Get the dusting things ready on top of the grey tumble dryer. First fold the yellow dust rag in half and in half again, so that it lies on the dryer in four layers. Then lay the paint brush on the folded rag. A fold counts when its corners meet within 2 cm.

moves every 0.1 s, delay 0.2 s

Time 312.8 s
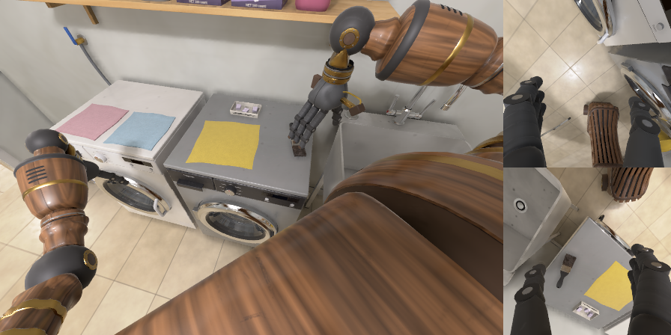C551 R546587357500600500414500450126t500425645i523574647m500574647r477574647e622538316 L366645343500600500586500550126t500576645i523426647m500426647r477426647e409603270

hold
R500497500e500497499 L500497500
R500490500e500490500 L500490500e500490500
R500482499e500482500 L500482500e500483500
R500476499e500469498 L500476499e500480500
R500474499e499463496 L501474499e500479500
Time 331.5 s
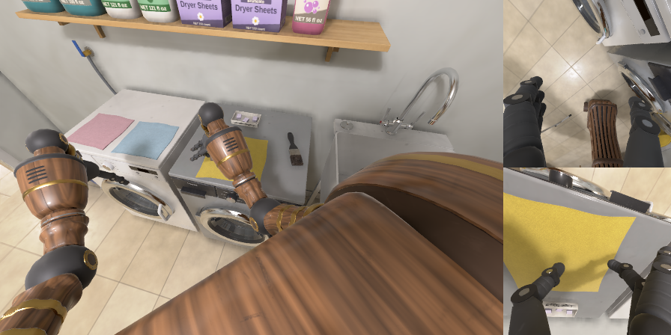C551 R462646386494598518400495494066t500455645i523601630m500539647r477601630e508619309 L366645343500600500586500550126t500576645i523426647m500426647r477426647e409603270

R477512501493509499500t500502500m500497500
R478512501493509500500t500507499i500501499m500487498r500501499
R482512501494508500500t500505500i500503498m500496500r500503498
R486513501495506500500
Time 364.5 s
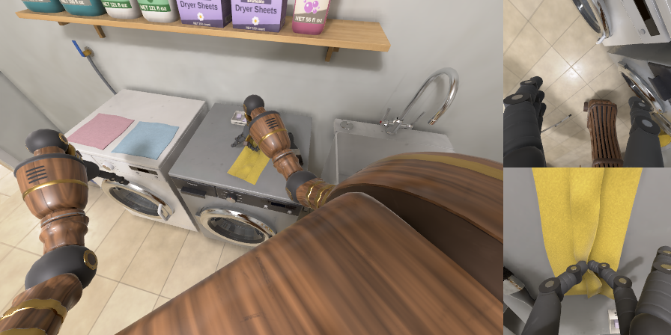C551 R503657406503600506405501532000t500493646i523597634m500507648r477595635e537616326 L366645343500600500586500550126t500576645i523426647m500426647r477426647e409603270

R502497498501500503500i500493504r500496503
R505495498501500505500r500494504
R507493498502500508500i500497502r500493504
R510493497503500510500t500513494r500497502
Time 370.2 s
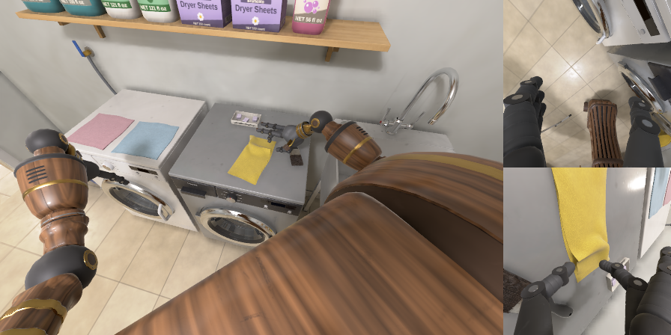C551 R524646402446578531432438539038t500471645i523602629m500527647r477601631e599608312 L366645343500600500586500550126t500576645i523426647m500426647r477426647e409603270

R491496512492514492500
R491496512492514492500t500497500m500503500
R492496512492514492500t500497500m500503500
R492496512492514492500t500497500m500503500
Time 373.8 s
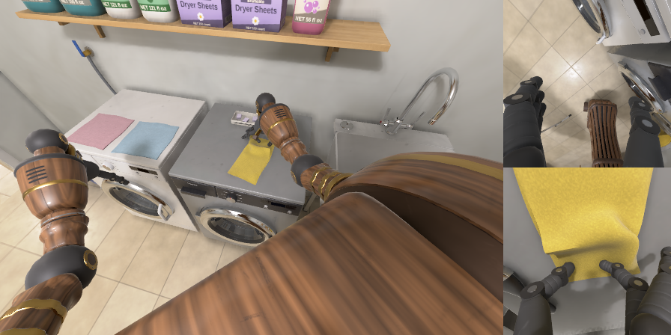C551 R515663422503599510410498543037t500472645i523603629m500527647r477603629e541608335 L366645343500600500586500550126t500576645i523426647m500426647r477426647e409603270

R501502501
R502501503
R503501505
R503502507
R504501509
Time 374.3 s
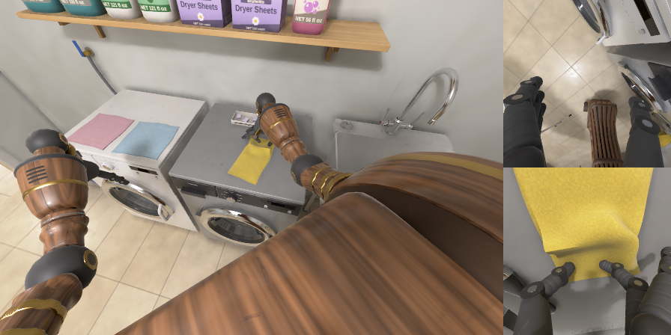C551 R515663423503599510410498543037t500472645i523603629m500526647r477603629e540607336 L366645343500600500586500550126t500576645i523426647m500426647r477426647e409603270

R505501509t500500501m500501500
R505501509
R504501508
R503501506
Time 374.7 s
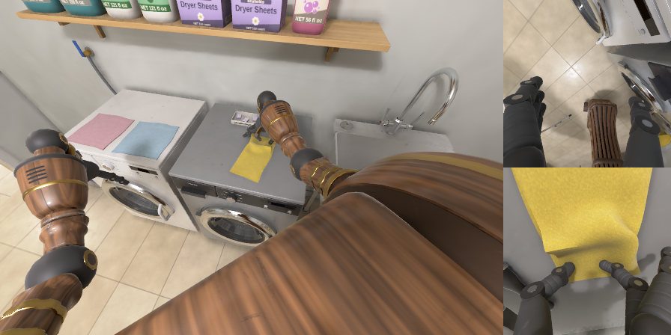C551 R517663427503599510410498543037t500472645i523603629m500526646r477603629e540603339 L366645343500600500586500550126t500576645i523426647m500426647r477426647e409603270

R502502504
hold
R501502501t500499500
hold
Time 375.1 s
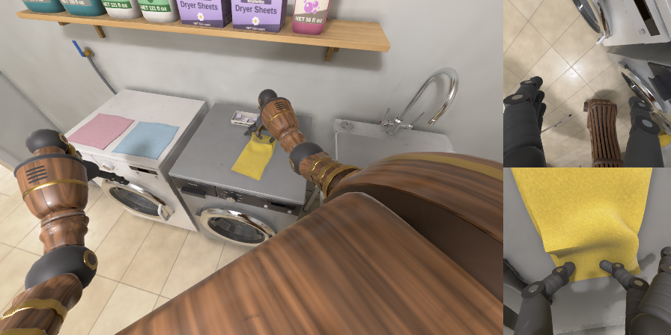C551 R518663429503599510410498543037t500472645i523603629m500527647r477603629e539600341 L366645343500600500586500550126t500576645i523426647m500426647r477426647e409603270

hold
R501496500t500498500m500501500
R501491500t500497500m500502500
R500484500500502500500
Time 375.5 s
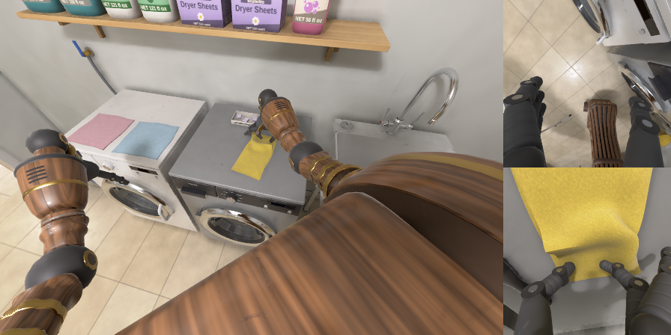C551 R518662429503599510410498543038t500472645i523603629m500527646r477603629e539600341 L366645343500600500586500550126t500576645i523426647m500426647r477426647e409603270

R499479499500504500500t500497500m500503500
R500483497500509501500m500502500
R500491496500513502500t500498500m500502500
R500496496499516502500
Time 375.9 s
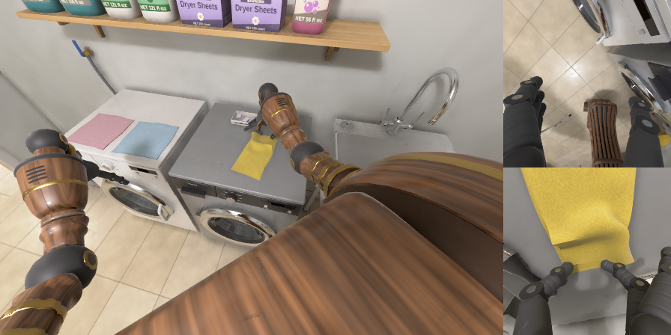C551 R518655429503599510413498550043t500469645i523603629m500530647r477603629e540601341 L366645343500600500586500550126t500576645i523426647m500426647r477426647e409602270

R500499496499518502500t500497500m500502500
R500500495499518503500t500498500m500502500
R500500495499518503500t500497500m500503500
R501499495499518502500
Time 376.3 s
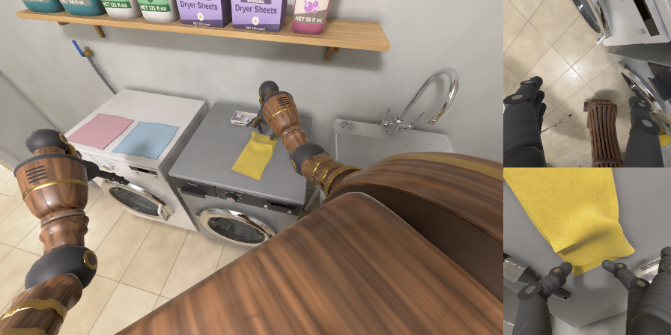C551 R518654427502600508427496568046t500467645i523603629m500531647r477603629e541601340 L366645343500600500586500550126t500576645i523426647m500426647r477426647e409602270

R501499495499518502500t500497500m500503500
R500500496499518503500
R500500496499518503500t500497500m500503500
R500499495499518502500
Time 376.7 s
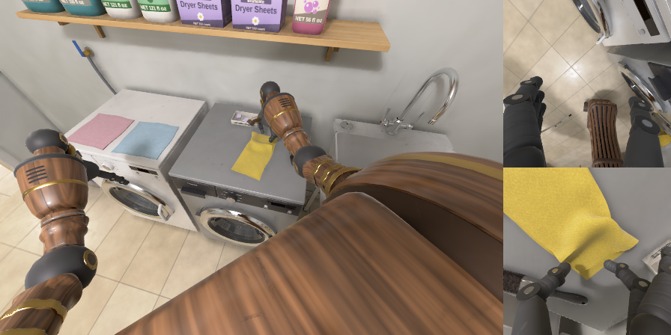C551 R518654425500600506453495588052t500464645i523603629m500534646r477603629e542603339 L366645343500600500586500550126t500576645i523426647m500426647r477426647e409603270

R500499495499518502500t500497500m500503500
R500500495499517503500
R500500495499517503500t500497500m500503500
R500500495499518502500
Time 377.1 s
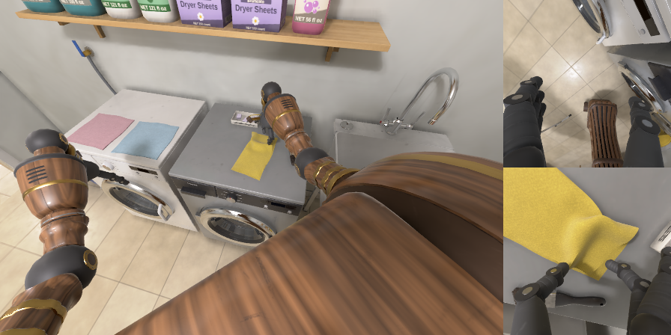C551 R518654423498600505479495598057t500462645i523603629m500537646r477603629e544604338 L366645343500600500586500550126t500576645i523426647m500426647r477426647e409603270

R500500495499518502500t500497500m500503500
R500499495499518502500
R500499495499518502500t500497500m500503500
R500499495499518503500m500502500
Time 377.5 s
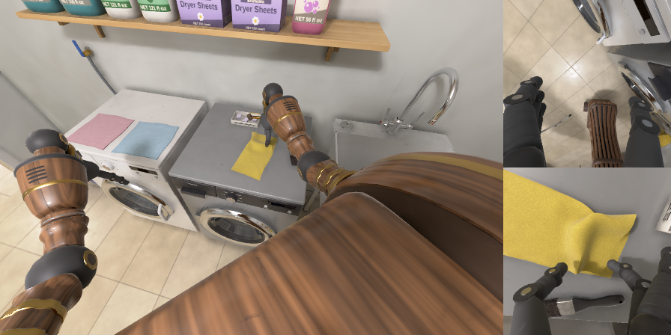C551 R517654420496600504507496600062t500459645i523603629m500540646r477603629e546606337 L366645343500600500586500550126t500576645i523426647m500426647r477426647e409603270

R501501495499517503500t500497500m500502500
R501503497500514502500
R500505497500511501500
R500509498500507501500
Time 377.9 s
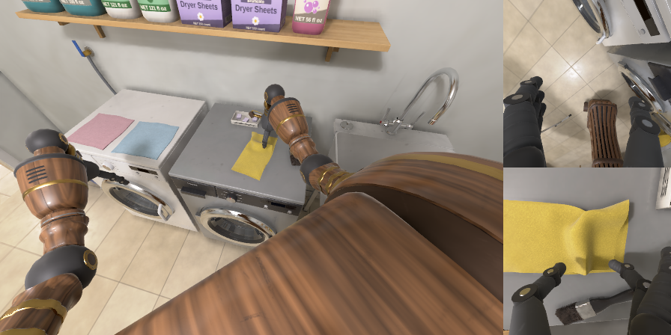C551 R517655419493600505533498595067t500457645i523603629m500542646r477603629e548608335 L366645343500600500586500550126t500576645i523426647m500426647r477426647e409603270

R500513499
R500514500
R500512500500500500500
R500509499
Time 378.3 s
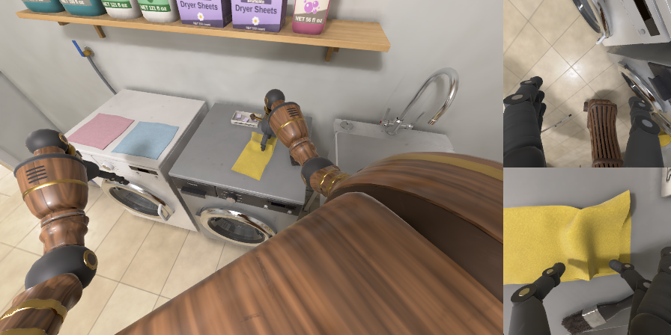C551 R517660418493600505539498592068t500456645i523603629m500542646r477603629e548610334 L366645343500600500586500550126t500576645i523426647m500426647r477426647e409603270

R500506499
R500503500
hold
hold
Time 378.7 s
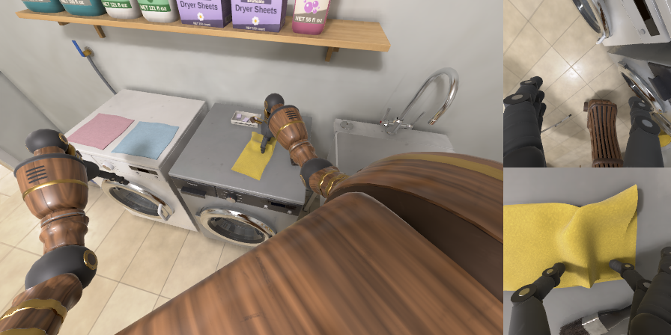C551 R517663418493600505539498592068t500456645i523603629m500542646r477603629e548610334 L366645343500600500586500550126t500576645i523426647m500426647r477426647e409603270

hold
Rt500499500m500502500
R501501500t500496500m500505500
R501501501t500495500m500506501
R501501503t500494500m500506501
R502501503t500492500m500508500
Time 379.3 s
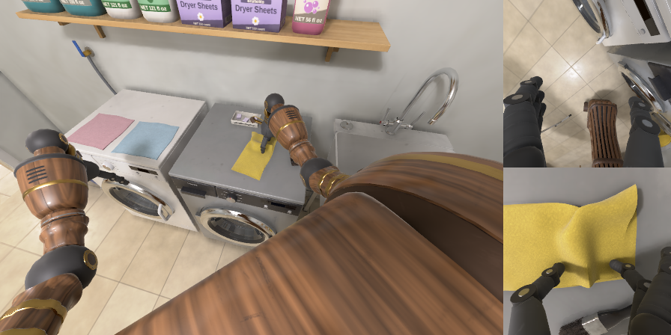C551 R518663419493600505539498592070t500455645i523603629m500543646r477603629e548610334 L366645343500600500586500550126t500576645i523426647m500426647r477426647e409603270

R502501503t500492500m500508500
R501501503t500491499m500510499
R501501502t500491499m500508499
R501501502t500490499m500509499
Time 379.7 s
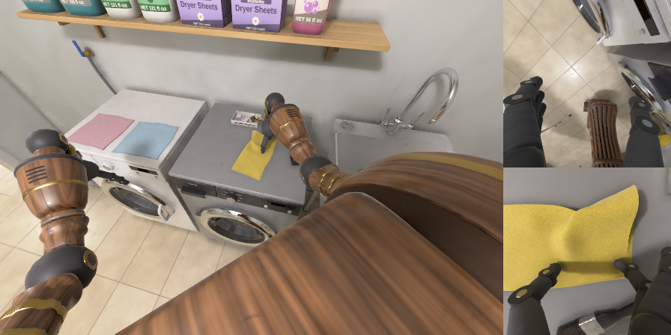C551 R518663420493600505539498592086t500448645i523603629m500552647r477603629e547608335 L366645343500600500586500550126t500576645i523426647m500426647r477426647e409603270

R502501502t500491499m500507499
Rm500504500
R501500501t500495500m500498501
R500500501t500498500m500495501
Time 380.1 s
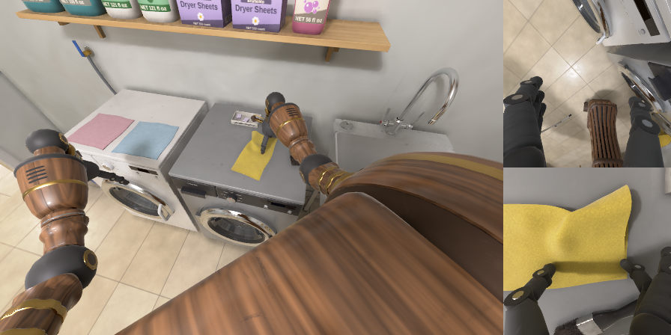C551 R519663421493600505539498592102t500440644i523603629m500560646r477603629e547608336 L366645343500600500586500550126t500576645i523426647m500426647r477426647e409603270

Rt500508501i500499501m500492501r500499501
Rt500518502i500496503m500481501r500495504
Rt500526501i500494505m500470499r500494505
Rt500526499i500494505m500469497r500494505
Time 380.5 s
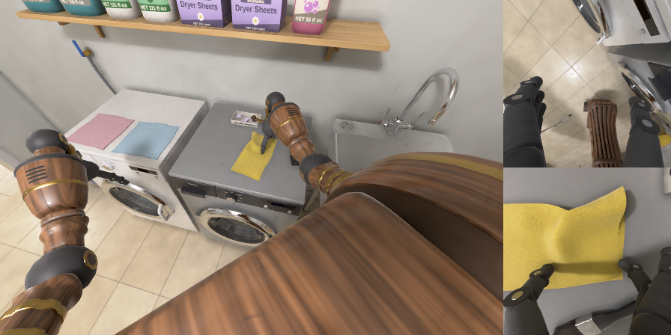C551 R519663421493600505539498592090t500443644i523602630m500551647r477602630e547607336 L366645343500600500586500550126t500576645i523426647m500426647r477426647e409603270

Rt500518499i500494505m500483498r500494505
Rt500512498i500494505m500495498r500494505
Rt500508499i500493505m500501500r500493505
Rt500512499i500493504m500497500r500493504
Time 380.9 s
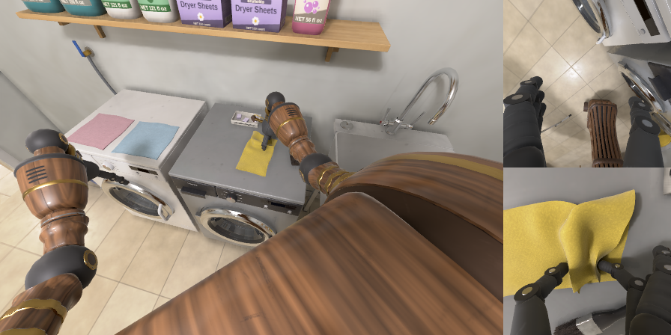C551 R519663421493600505539499592043t500464645i523595635m500525645r477595635e547607336 L366645343500600500586500550126t500576645i523426647m500426647r477426647e409603270

Rt500509499i500493504m500497500r500495503
Rt500506500i500493504m500499500r500496503
Rt500504500r500496502
Ri500500501m500500501r500500499
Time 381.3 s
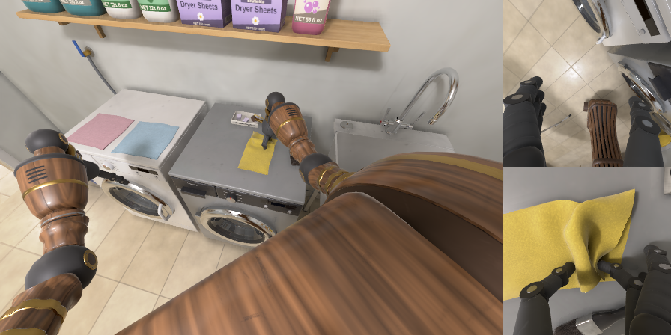C551 R519663421493600505539498592031t500474644i523586641m500523645r477588640e547607336 L366645343500600500586500550126t500576645i523426647m500426647r477426647e409603270

Ri500504498m500501501r500505496
Rt500501501i500507496
Ri500507495r500506496
Rt500499501i500506496m500502500r500504497
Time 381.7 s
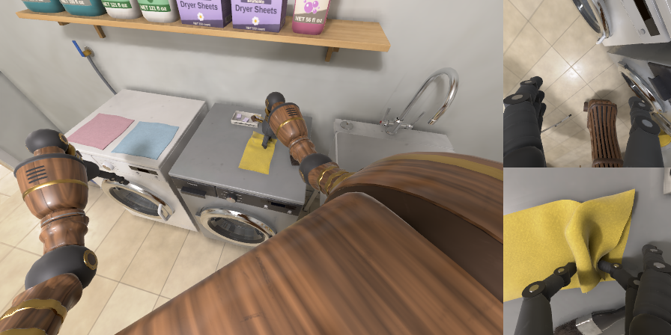C551 R519663421493600505539498592030t500476644i523587641m500524646r477588639e547607336 L366645343500600500586500550126t500576645i523426647m500426647r477426647e409603270

Rt500489502i500507495m500511502r500506496
Rt500473502i500508493m500525502r500508495
Rt500466500i500509493m500531500r500508494
Rt500467499r500506495
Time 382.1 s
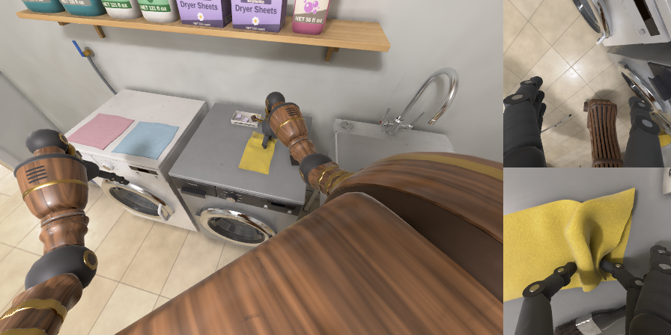C551 R519663421493600505539498592047t500469646i523596634m500535648r477597634e547607336 L366645343500600500586500550126t500576645i523426647m500426647r477426647e409603270

Rt500473496
Rt500479496
Rt500486496
hold
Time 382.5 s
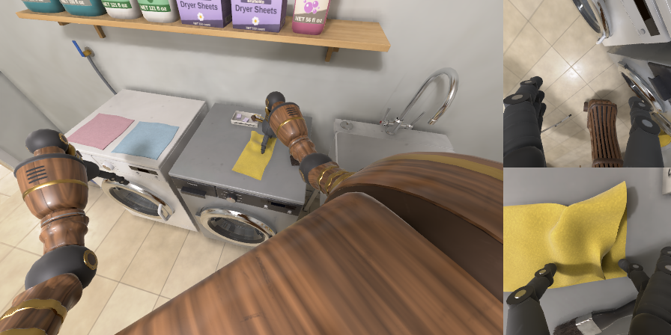C551 R519663421493600505539498592103t500437644i523603629m500557647r477602629e547607336 L366645343500600500586500550126t500576645i523426647m500426647r477426647e409603270

Rt500496499
Rt500501500
Rt500508502
R500499500499500500500t500510503
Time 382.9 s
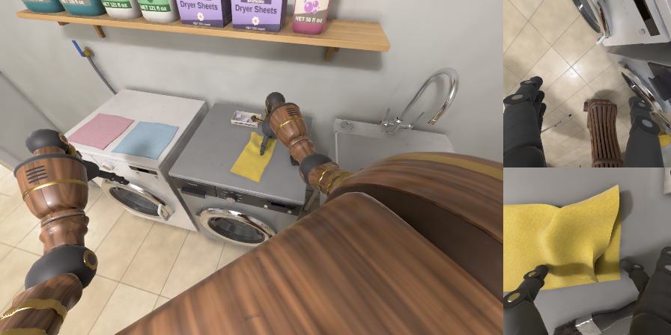C551 R519663421493600505539498592110t500430642i523603629m500558646r477602629e547607336 L366645343500600500586500550126t500576645i523426647m500426647r477426647e409603270

R500498500497500501500
R501497500496500502500t500507502
R501496501495500502500t500503501
R501496501495500502500
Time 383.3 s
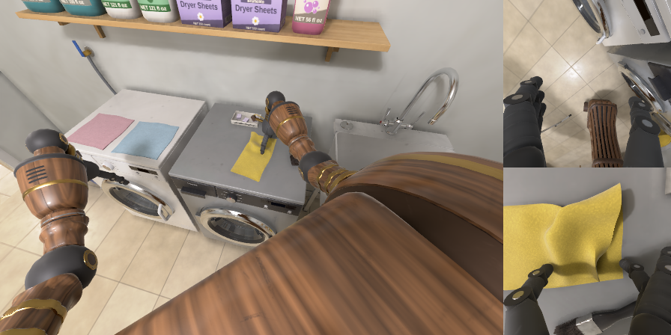C551 R519663421491600501538502592101t500439645i523603629m500558646r477602629e546605337 L366645343500600500586500550126t500576645i523426647m500426647r477426647e409603270

R500496501496500502500
R500497500497500502500
R500498500498500501500
hold
